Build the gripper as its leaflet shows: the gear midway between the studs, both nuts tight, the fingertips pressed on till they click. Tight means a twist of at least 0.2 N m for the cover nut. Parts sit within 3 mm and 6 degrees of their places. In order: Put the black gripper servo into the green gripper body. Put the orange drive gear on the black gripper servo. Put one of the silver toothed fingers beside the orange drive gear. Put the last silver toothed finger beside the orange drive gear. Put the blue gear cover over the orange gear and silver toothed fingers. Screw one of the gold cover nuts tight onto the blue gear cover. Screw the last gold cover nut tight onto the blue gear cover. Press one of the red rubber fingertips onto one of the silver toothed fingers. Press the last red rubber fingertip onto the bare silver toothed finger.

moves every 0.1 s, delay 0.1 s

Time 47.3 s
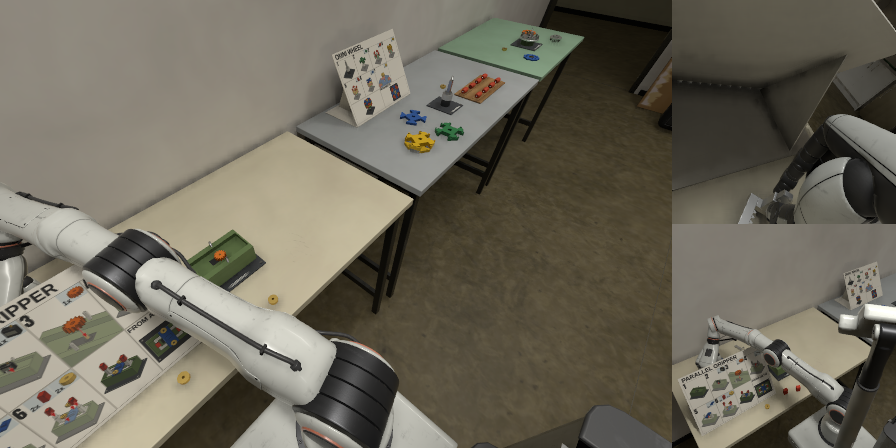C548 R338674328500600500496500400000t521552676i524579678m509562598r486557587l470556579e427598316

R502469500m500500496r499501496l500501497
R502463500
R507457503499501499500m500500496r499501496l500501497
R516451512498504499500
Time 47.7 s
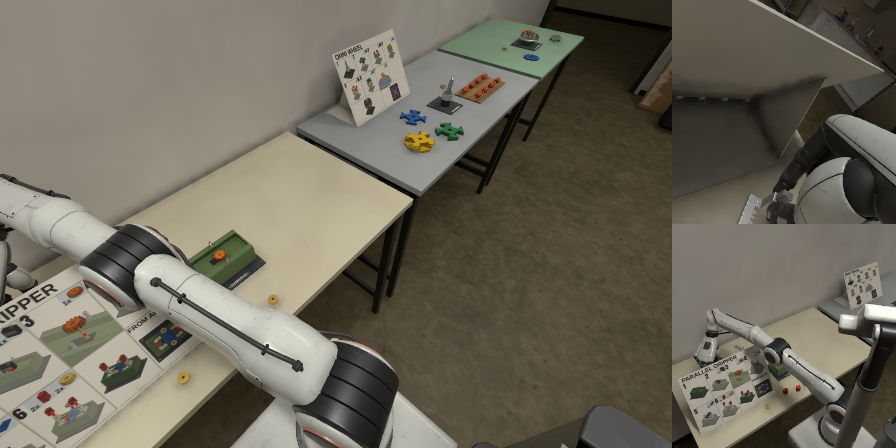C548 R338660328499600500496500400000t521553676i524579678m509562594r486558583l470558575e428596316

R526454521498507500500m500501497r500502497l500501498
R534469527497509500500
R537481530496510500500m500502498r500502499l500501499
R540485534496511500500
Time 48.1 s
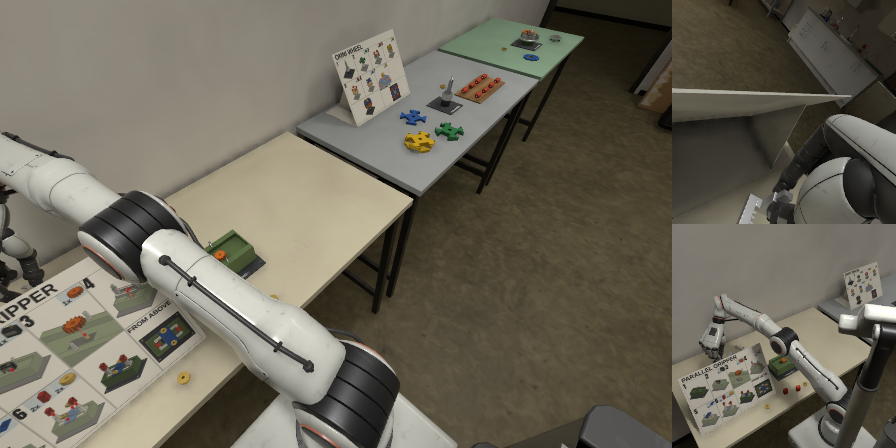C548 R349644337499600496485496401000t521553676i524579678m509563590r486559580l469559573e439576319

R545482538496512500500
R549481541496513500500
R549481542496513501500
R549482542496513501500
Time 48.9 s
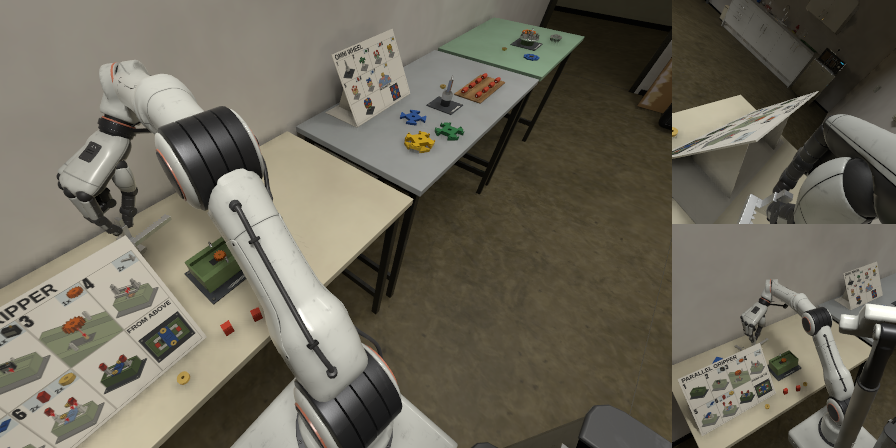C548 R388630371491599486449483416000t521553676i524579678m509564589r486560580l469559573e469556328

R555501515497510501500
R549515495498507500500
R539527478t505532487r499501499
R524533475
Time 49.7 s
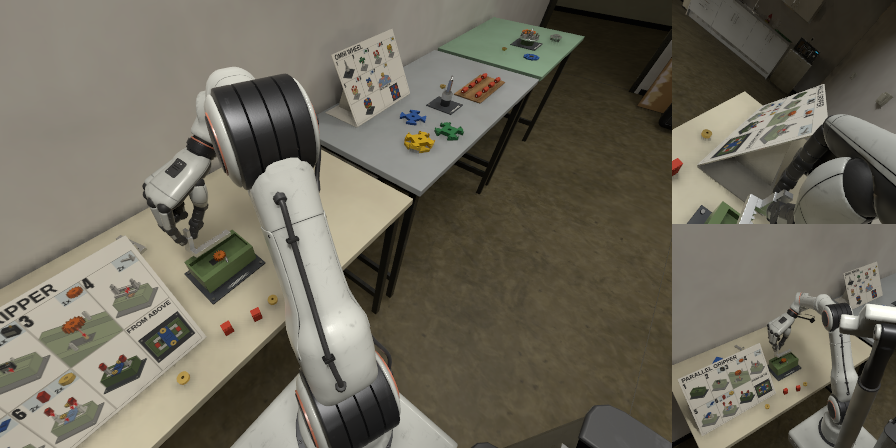C548 R415646368487598484439479424000t521553676i524579678m509564589r485561579l469560572e481547324

R500505499
hold
hold
hold
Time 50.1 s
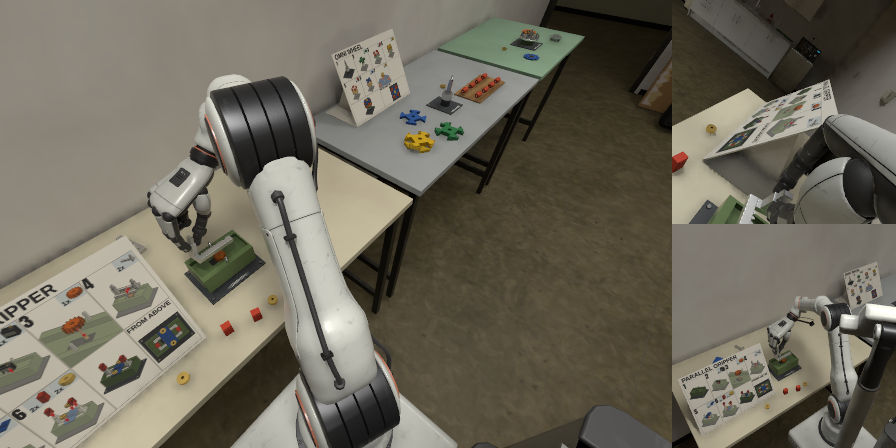C548 R415649368487598483439479424000t521553676i524579678m509564589r485561579l469560572e481548324

Rt506532486
hold
R500499499
hold
hold
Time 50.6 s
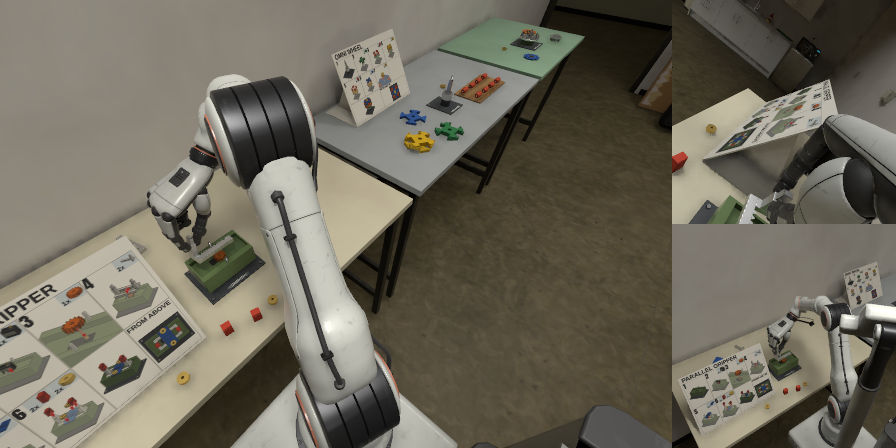C548 R415649368487598483439479424000t522553676i524579678m509564589r485561579l469560572e481548324

R502502502498502500500
R504506505497504500500
R505508506496505500500
R505508505496504500500
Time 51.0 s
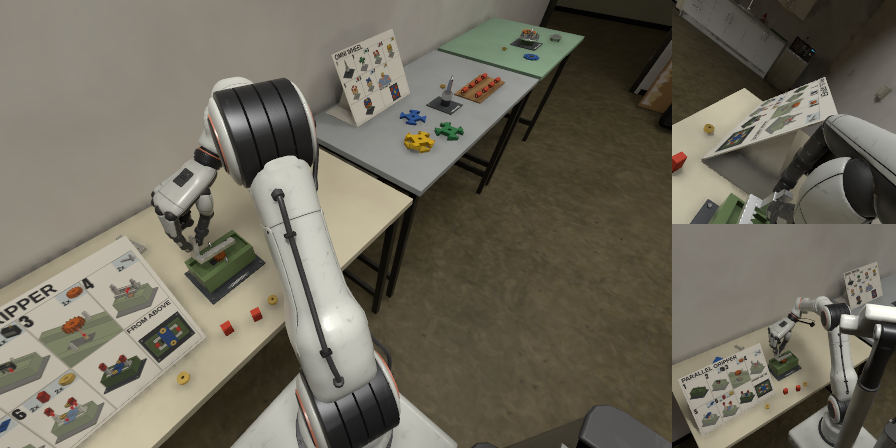C548 R416652369486597480435476427000t522553676i524579678m509564589r485561579l469560572e481549327

R505509504496504501500
R504510502497504502500
R505507499499508502500
R506503497500512500500
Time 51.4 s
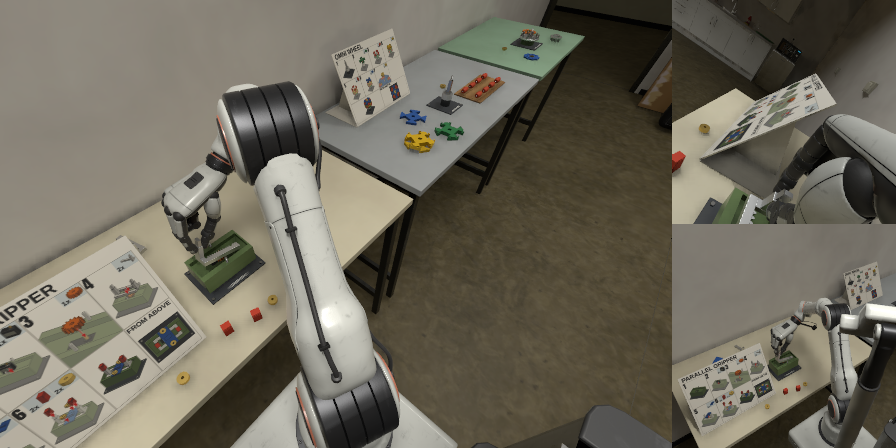C548 R417656370483596477430471434000t522553676i524579678m509564589r485561579l469560572e482551329

R504501496502509498500
R499502496505504497500
R497504496506501496500t508532487
R498505496505500495500
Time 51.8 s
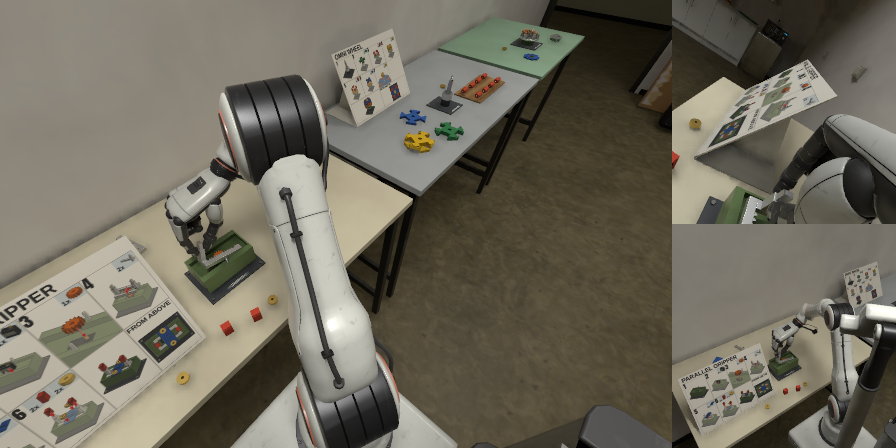C548 R417658369485597483424478439000t521553676i524579678m509564589r485561579l469560572e484547324

R498503496504500496500
R498501496
R500500498502500499500
R502501500
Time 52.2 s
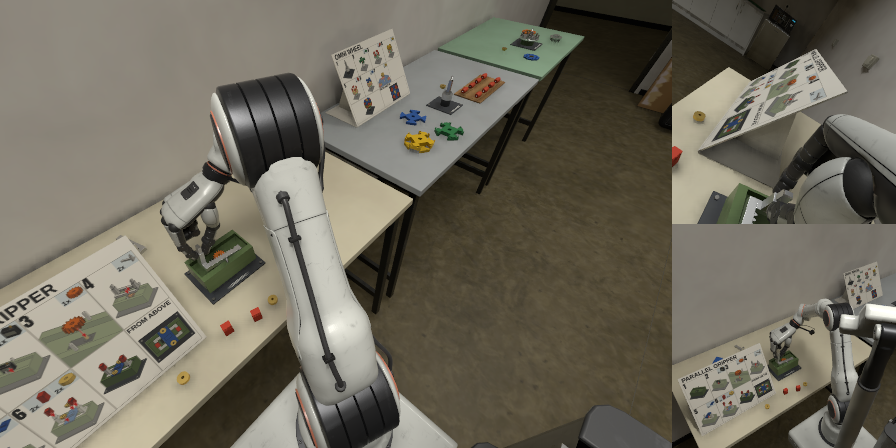C548 R417659369489599487423484438000t521553676i524579678m509564589r485561579l469560572e483546322

R501501499502499498500
R499502497502498497500
R496503496504497496500
R496506496505497495500
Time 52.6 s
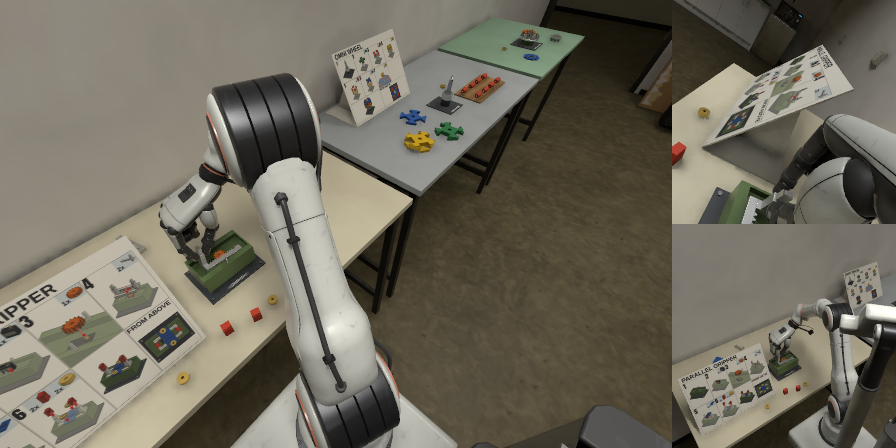C548 R416661368494599490424489435000t521553676i524579678m509564589r485561579l469560572e482546321

R497506496506497495500
R497505496506497495500
R499502497504498497500
hold
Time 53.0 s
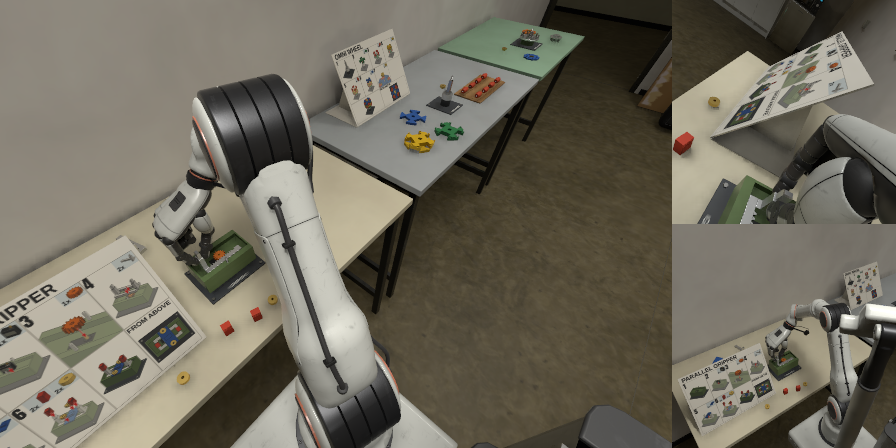C548 R415663368501600497427499432000t522553676i524579678m509564589r485561579l469560572e480545319

hold
hold
Rt506525491i503476490
Rt502508497i501491497
Rt500499500i501500500
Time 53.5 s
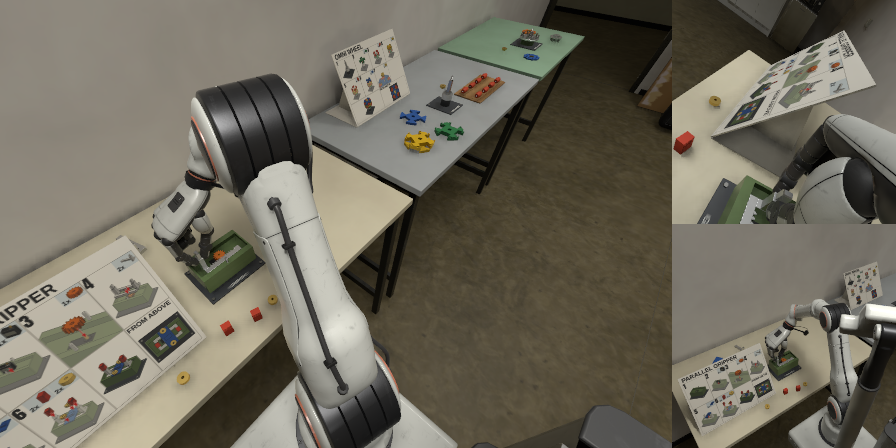C548 R415663367501600497427499432000t521552676i523579678m509564589r485561579l469560572e480545319

Ri501501500
R501500499t500499500i500502500
Rt501499500i500502500
Rt500495500i499506500m500499502r500499502l500499502
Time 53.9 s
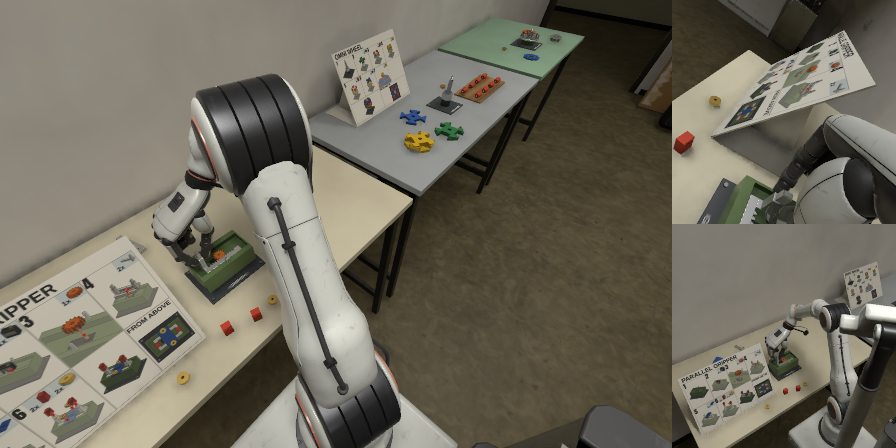C548 R415663367501600497427499432002t521550676i524581678m509564589r485561579l469560572e480545319

Rt500493500i498508500m500501505l500500504
Rt500495500i498506500m500498509r500497509l501498505
Rm500499505r500498506l502497508
R500497500m499498509
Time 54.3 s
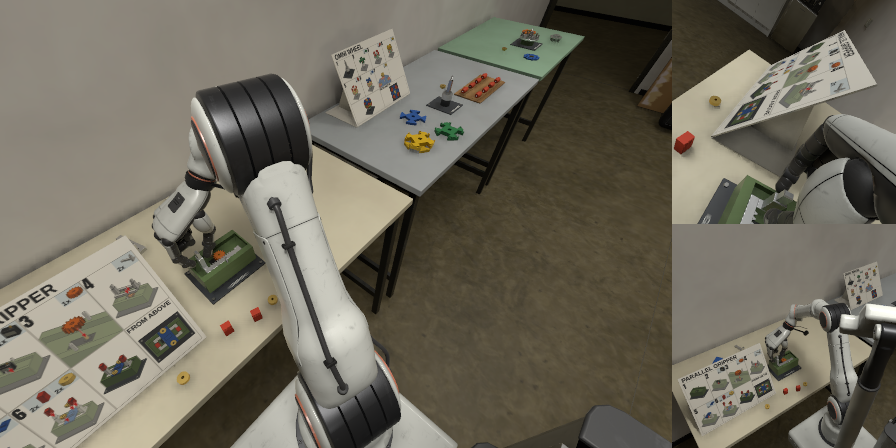C548 R415663367501600497427499432011t521543676i522589678m509563596r485558585l469558577e480545319

R500489500m499500508r500500503l500500504
R500480501500502500500l500500503
R500477504500506500500r500500503
R500478508500511500500m500500501r500500503
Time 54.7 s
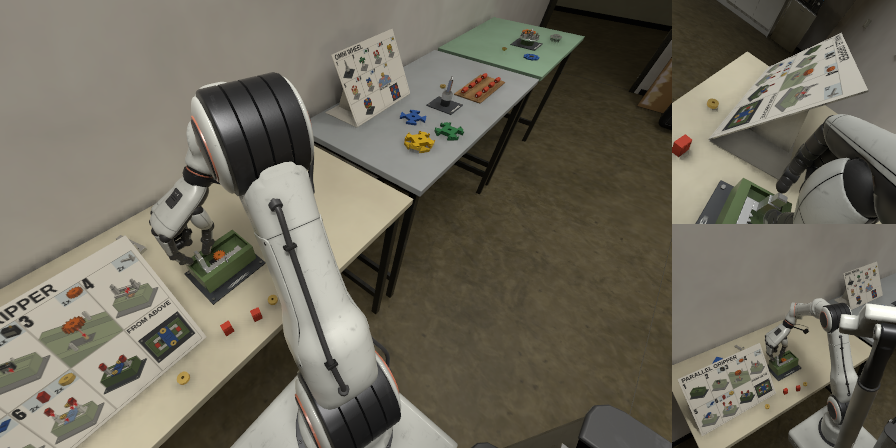C548 R415658368501600497425499434011t521543676i522589678m509562604r485558590l469556583e481543317

R499482511500513500500m500500501r500500503l501499501
R498483512500515500500r500500503
R498484515500518500500
R497483518501521501500
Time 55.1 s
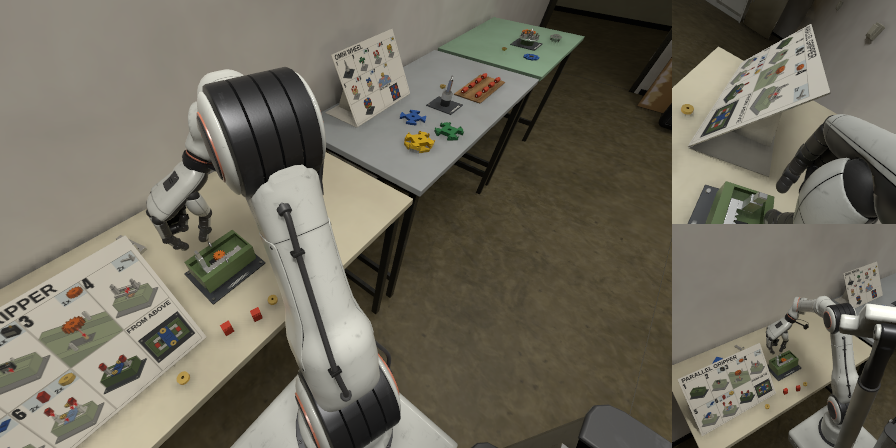C548 R414650373501600497413499451011t521543676i522589678m509562605r486557593l469555585e485541314

R497482520501523501500
R497482519501525501500
R497482520501525501500
R496483520501525500500
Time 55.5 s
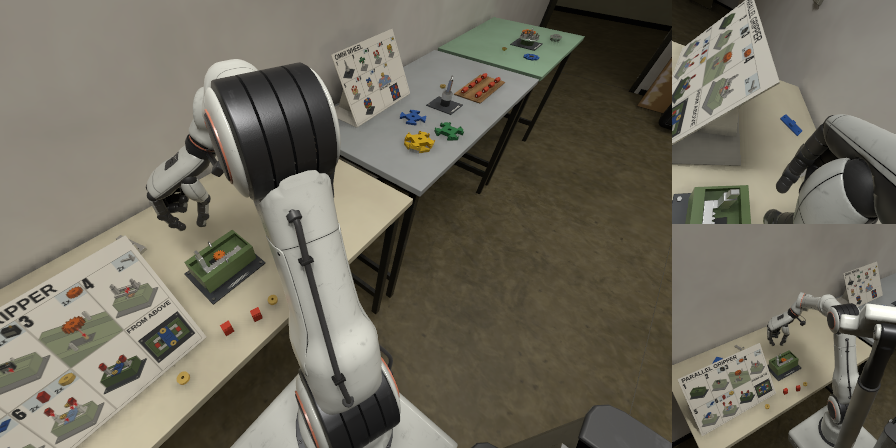C548 R412643382500600497401499484011t521543676i522589678m509562605r486557594l469555585e488538309

R496483521502525500500
R496482520502525501500
R497482520502524501500
R496483520502525500500
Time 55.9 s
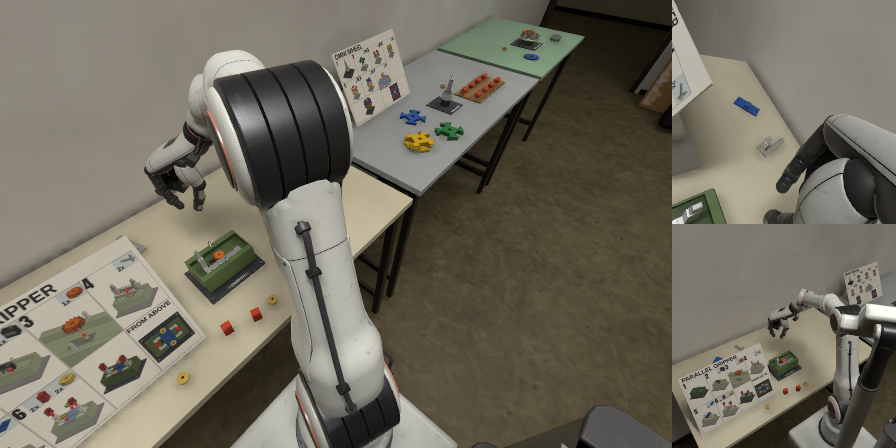C548 R411636391499600497402500522011t521543676i522589678m509562605r486557594l469555585e490536305

R496483519502524500500
R496484518502522500500
R497487514502517500500
R498491509502512500500
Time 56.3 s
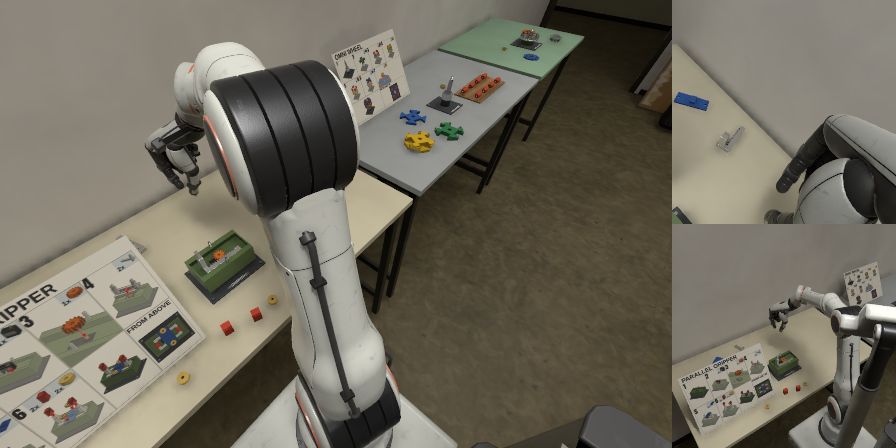C548 R409630400499600498415500553011t521543676i522589678m509562605r486557594l469555585e490535302

R500495504501506500500
hold
R500499500501500500500
hold
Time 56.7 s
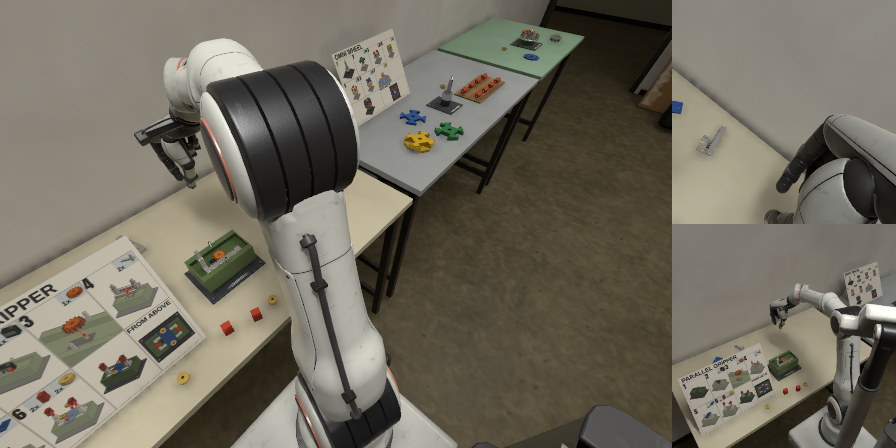C548 R408628402498600498420500560011t521543676i522589678m509562605r486557594l469555585e490535301

R501499499 B500501500
B500507500
B500518500
B500531500
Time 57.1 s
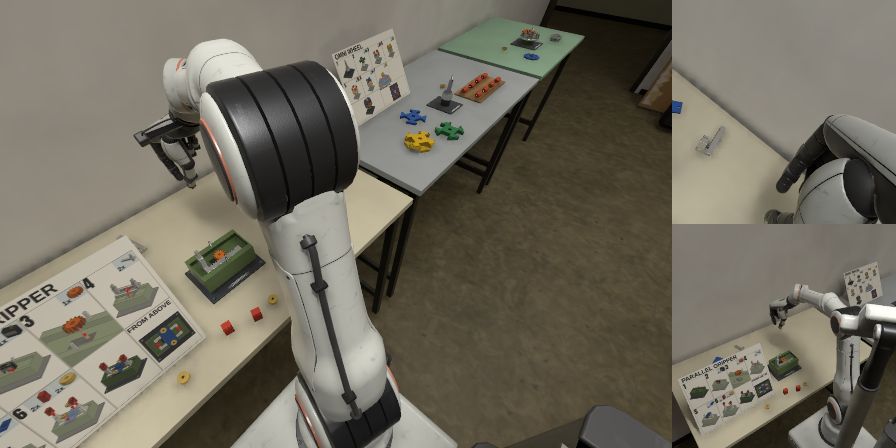C548 R408628402498600499420499560011t521543676i522589678m509562605r486557594l469555585e488535300

B500543500
B499552500
B499558500
B500562500
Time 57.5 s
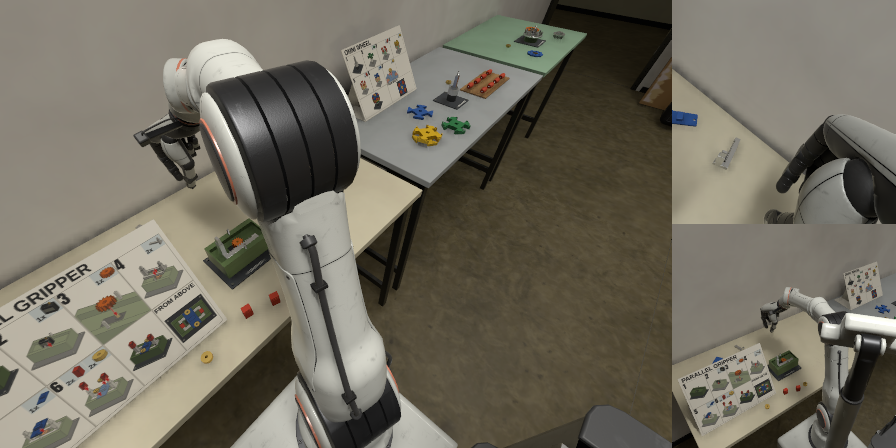C548 R408628402498600499420499560011t521543676i522589678m509562605r486557594l469555585e488535299

B500564500
B499563500
B499558500
B500550500
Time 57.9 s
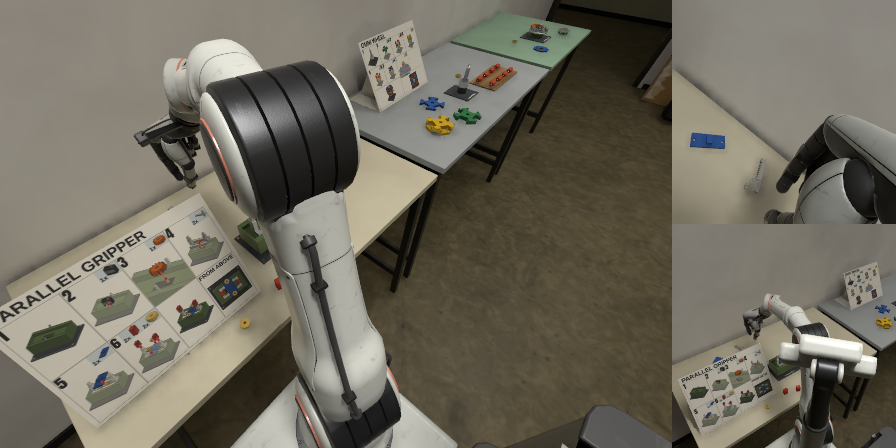C548 R408628402499600499420499560011t521543676i522589678m509562605r486557594l469555585e488535299

B500541500
B500529500
B500516500
hold
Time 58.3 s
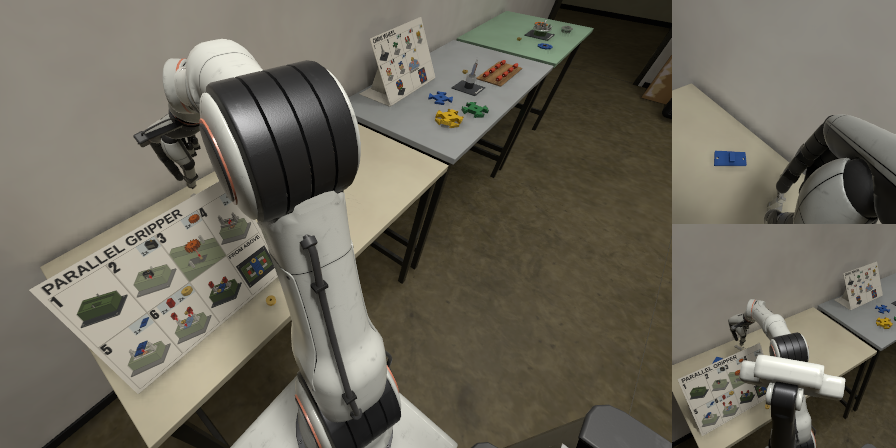C548 R409628402499600500420499560011t521543676i522589678m509562605r486557594l469555585e490535301

hold
hold
hold
R499503504500506500500t500497501i499503500
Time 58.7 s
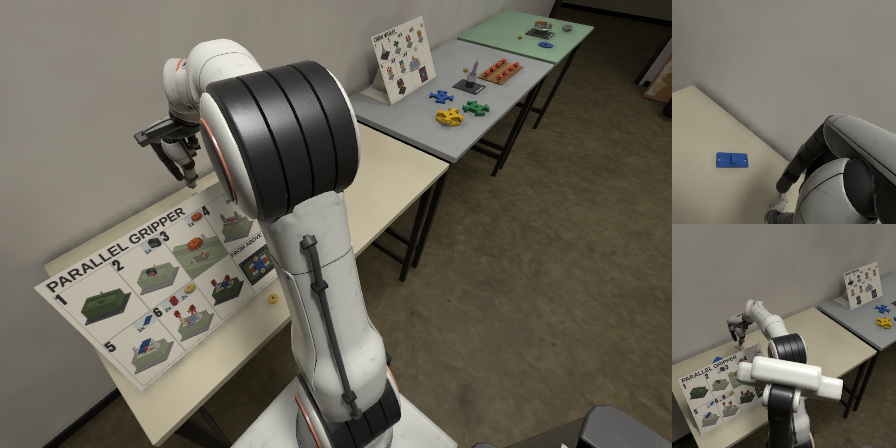C548 R408628402499600499420499560011t521543676i522589678m509562605r486557594l469555585e490535301

R498508509500512500500t500495501i499505500
R497513513500517500500t500496500
R497516516500520500500
R496516518501522500500
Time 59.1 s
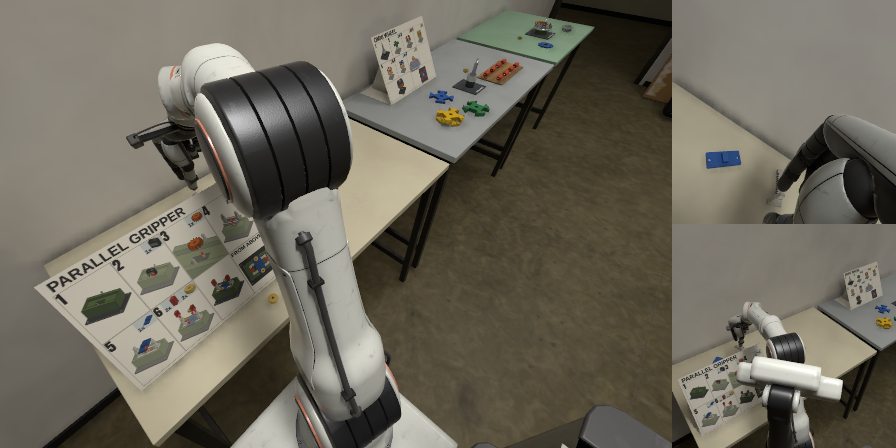C548 R407633407499600499433500574017t521539677i521593678m509562606r486557594l469555585e487537304

R496516518501522499500i500501500
R495515518501522499500
R495516519501523500500
R495517519502524500500
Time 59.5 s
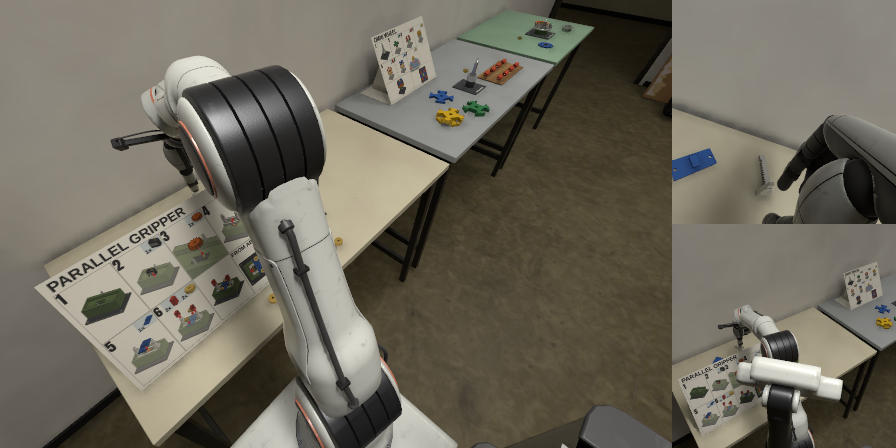C548 R405640414499600498461501592018t521539676i522593678m509562606r486557594l469555585e481540309

R495519521502525499500
R495520523501527499500
R495522524501529499500
R495523524501530499500
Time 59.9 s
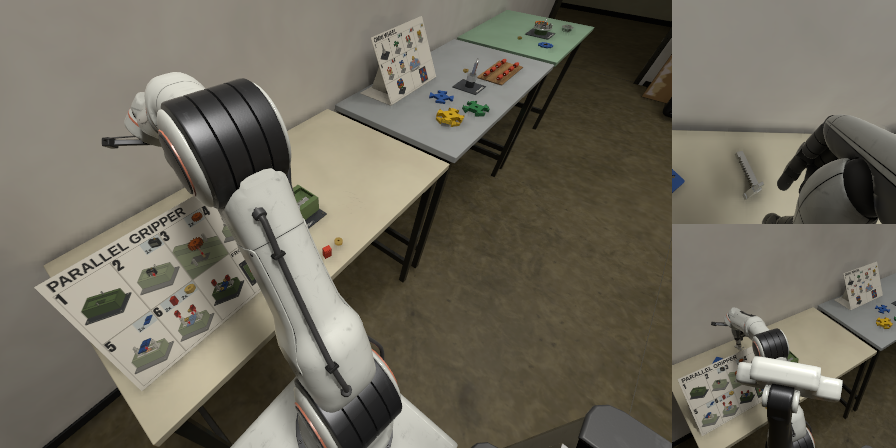C548 R403649424499600498499502600018t521539676i522593678m509562606r486557594l469555585e470548318

R495524523501528499500
R495525521501526499500
R496525516501520499500
R498524509501512499500
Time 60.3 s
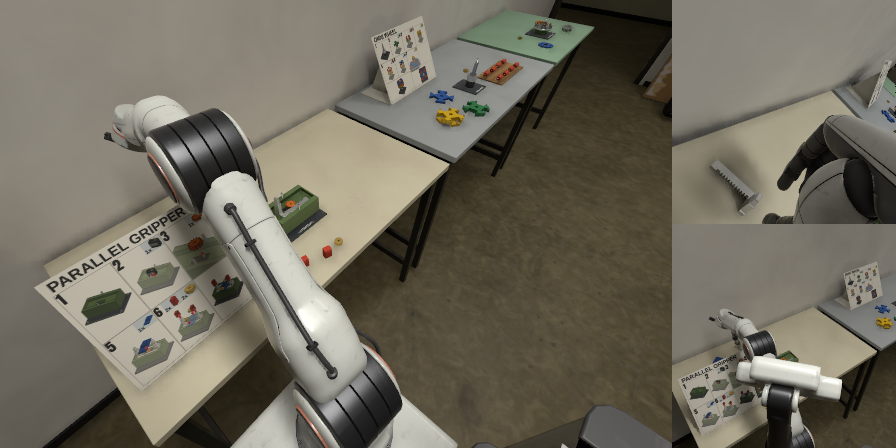C548 R401660434499600499538501592018t521539676i522593678m509562606r486557594l469555585e458563329

R500517504
R500507501501501500500
hold
R500499499500500500500
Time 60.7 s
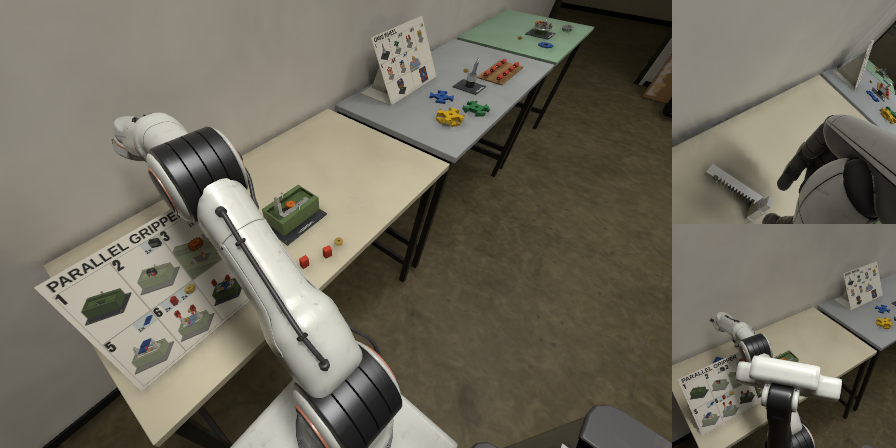C548 R401666435500600500545500589018t521539676i522593678m509562606r486557594l469555585e456567330

hold
hold
R501507500
R501515500
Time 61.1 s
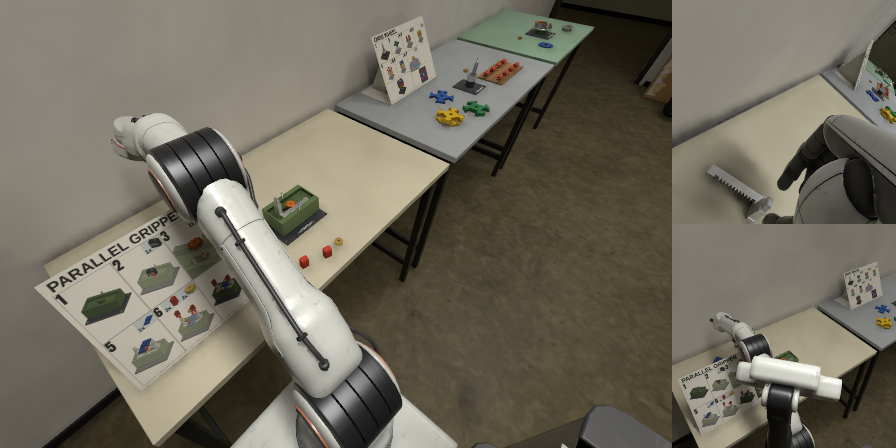C548 R401666436500600500545500589018t521539676i522593678m509562606r486557594l469555585e456567331

R500521501
R500520501500499500500
R500517500
R500514500
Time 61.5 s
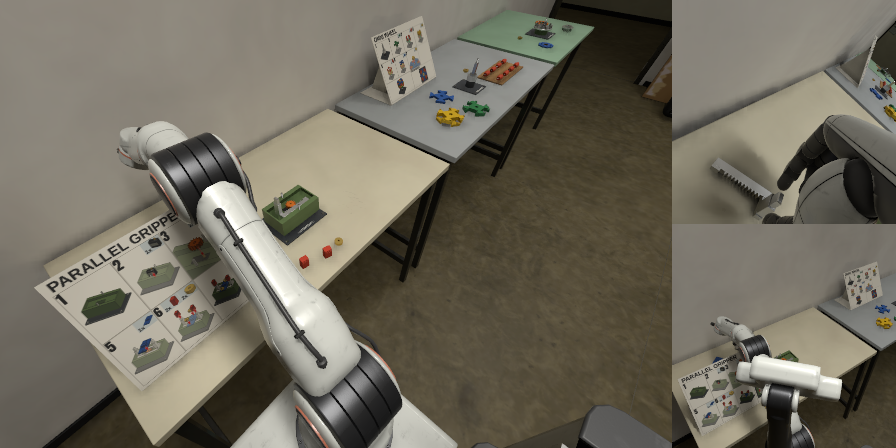C548 R401675436500600499544501590018t521539676i522593678m509562606r486557594l469555585e454571333

R500507500
hold
hold
hold
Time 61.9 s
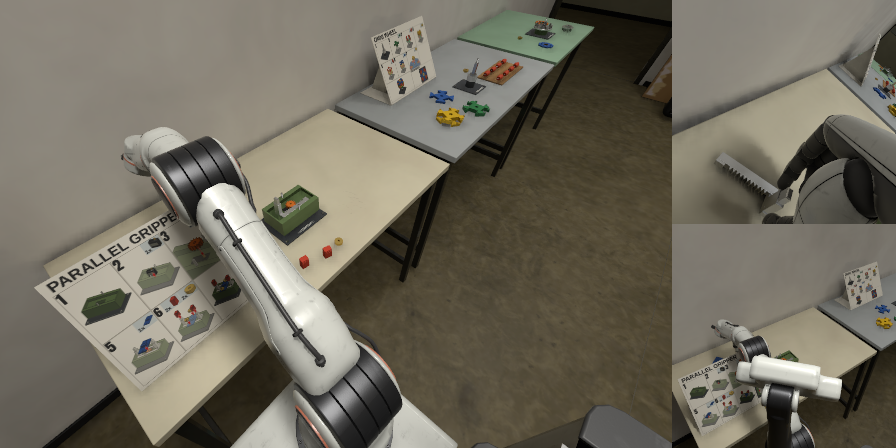C548 R400678436500600499544501590018t521539676i522593678m509562606r486557594l469555585e454572333

hold
Rt500505500i500495500
Rt500510500i501489500
Rt500511500i501488500
Rt500509500i500494500
Rt501506498i501492497m500500499r500500499l501500499
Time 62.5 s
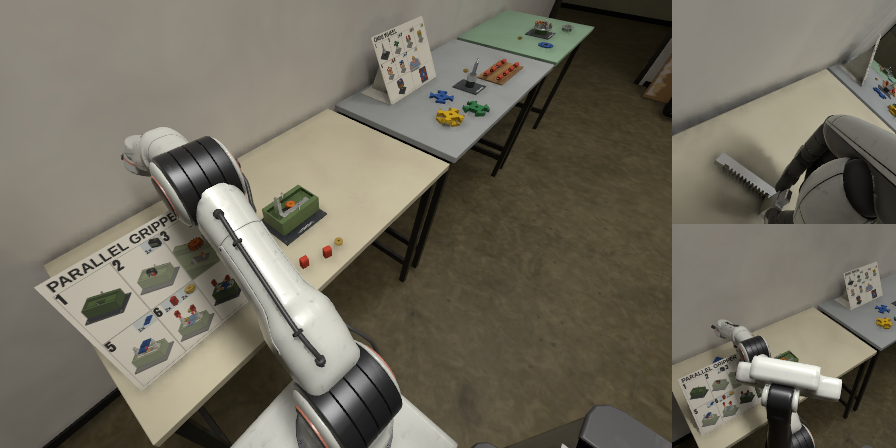C548 R400678436500600499544501590006t521547677i522585679m509562605r486557594l469555585e454572333

Rt502518493i503480492m500500495r500500496l501501497
R502495499t503528489i505470487l501501496
R504486499501498500500t503530488m500500495r500500496l501501496
R508479499500496500500t504531488i506470487m500500496r500500496l501501496
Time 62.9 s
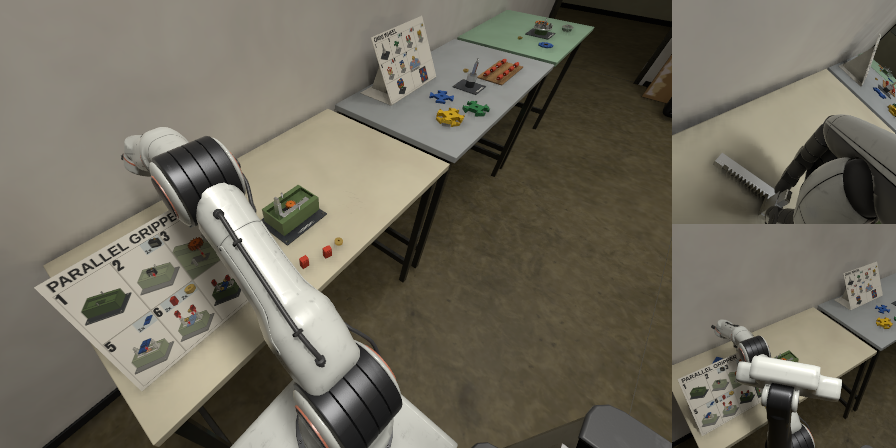C548 R401677436500600499544501590003t521548676i522583678m509562601r486557590l470556581e455570332

R514478500500493499500t504532488i506468486m500500496r500501496
R522479500499490498500m500500496r500501496l500501497
R531476499499485498500m500500496r500501496l500501497
R540470499499480497500m500500496r500501496l500501497
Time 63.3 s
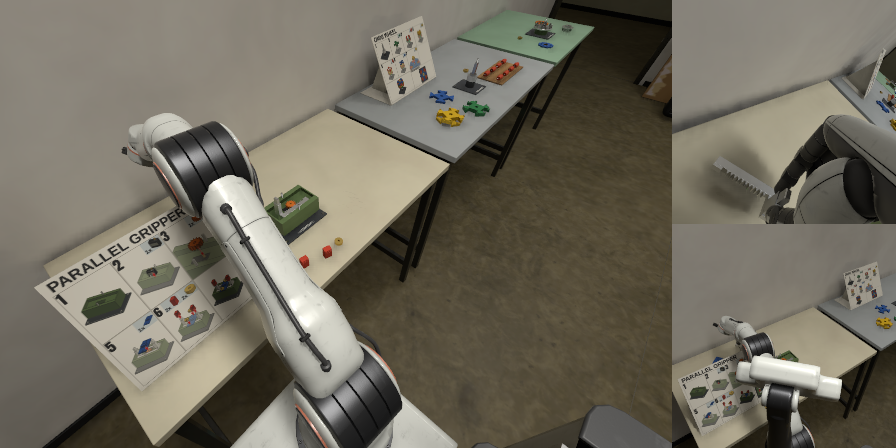C548 R408668436502600499532500595003t521549676i524583678m509563596r486558585l470557577e463560329

R549465498500476496500m500500496r500501496l500501497
R550466498500475496500m500500496l500501497
R549469498500476496500m500501496r499501497
R545474498500478497500
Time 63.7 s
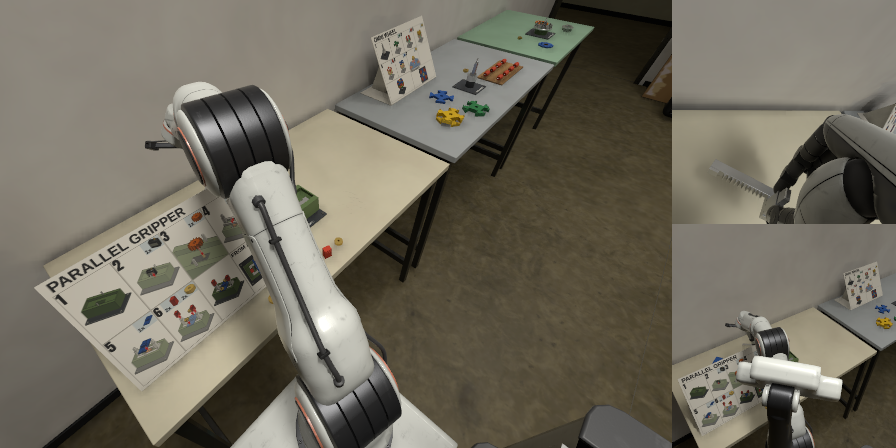C548 R428654435508600501496500600003t520549676i524583678m509563591r486559581l469559573e479545320

R540482498500480497500t506532488r499502499
R536489499500482497500
R533493499500484498500
R532494498501484498500
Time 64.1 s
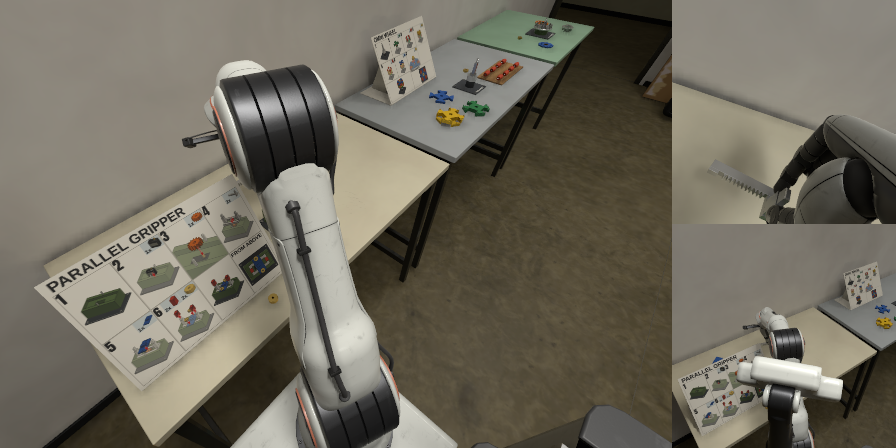C548 R445648435513599504467500594003t521549676i524583678m509564589r485561580l469559572e489540314

R530496497501485498500
R530498498500486498500
R529499498500486498500
R529499498501486498500
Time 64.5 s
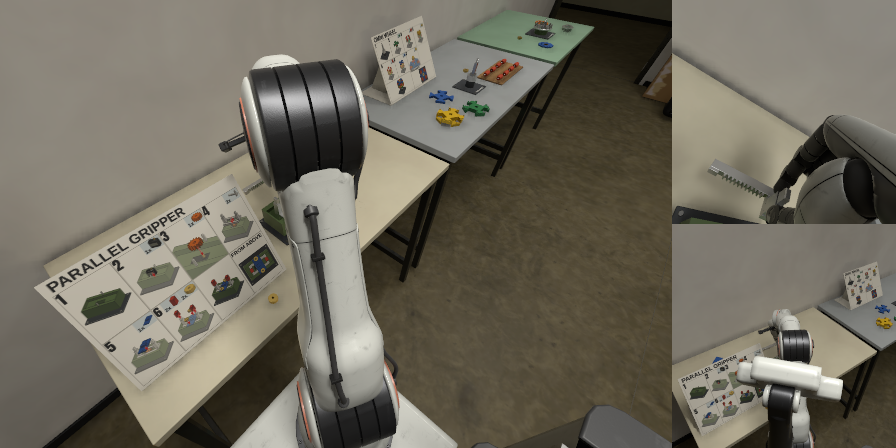C548 R458647434514599509447500584003t521549676i524583678m509564589r485561580l469559572e495538312

R530499498501485498500
R530500497501485498500
R529501498501485499500
R525506498501487499500t507532488
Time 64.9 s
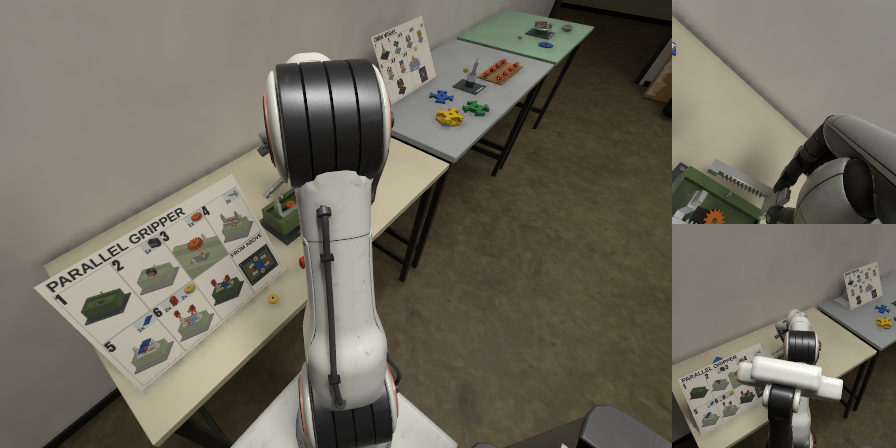C548 R470647434515598514429500571003t521549676i524583678m509564589r485561580l469559572e500538312

R518509499501491499500
R510507499500495499500
R503502499
hold
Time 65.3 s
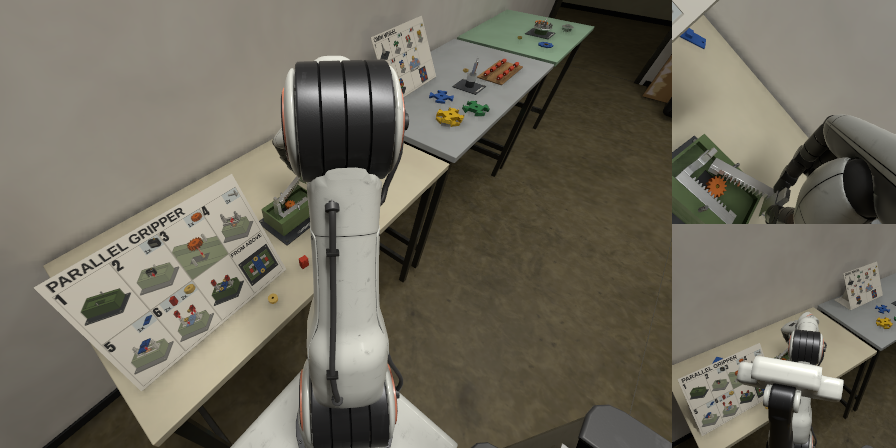C548 R476650434514598517421500562003t521549676i524583678m509564589r485561580l469559572e502539314

hold
R499504499499503502500
R499510498499505504500
R499514497501505502500
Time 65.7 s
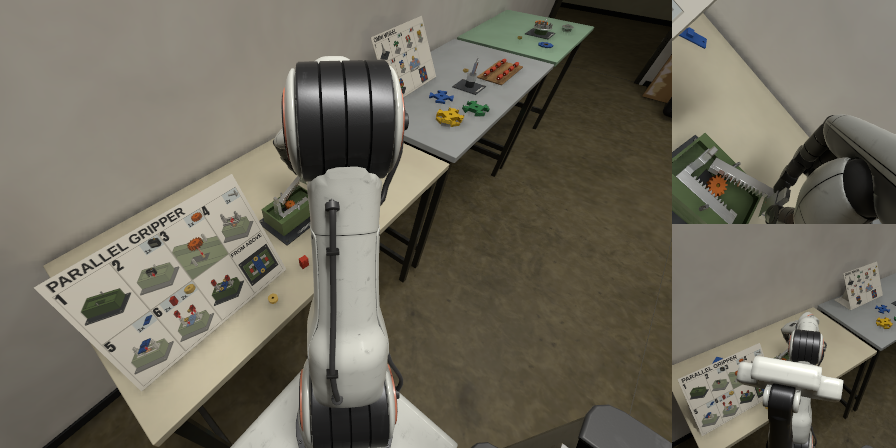C548 R476651434512598515423500564003t521549676i524583678m509564589r485561580l469559572e502539315

R498513497502505500500
R495508498502509499500
R494503500501513499500
R494499498500509500500
